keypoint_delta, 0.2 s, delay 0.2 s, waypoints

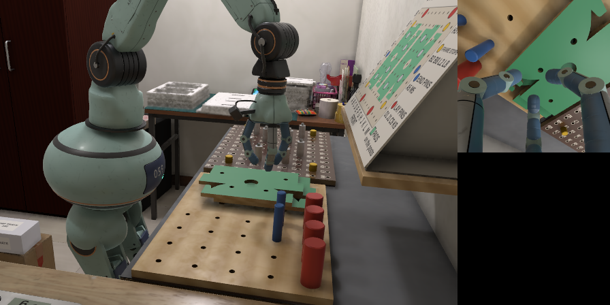R 93 303 848, 0 100 1, -7 -1 100, 36, tips 0 -26 147, 22 13 147, -22 13 147. Base. Camera 1311, 1 32 95, 100 -3 0

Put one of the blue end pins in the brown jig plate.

R520508428502499503502500494t500500500i500500500m500500500 B500500500
